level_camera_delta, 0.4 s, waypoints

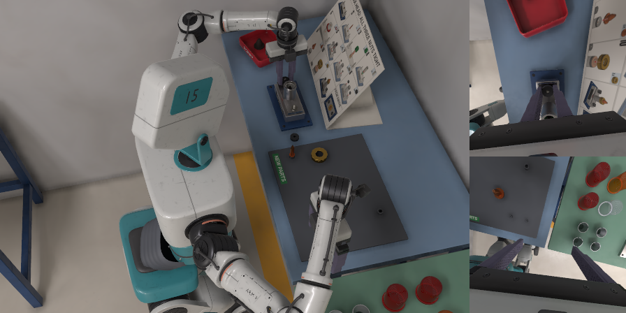R 172 1252 631, 0 100 0, 32 0 -95, 128. L 114 1359 1319, 0 100 0, 96 0 28, 28. Base. Camera 1425, -4 81 59, 100 4 0

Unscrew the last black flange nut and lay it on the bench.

R500500500 L500501501500424500472 B500500500
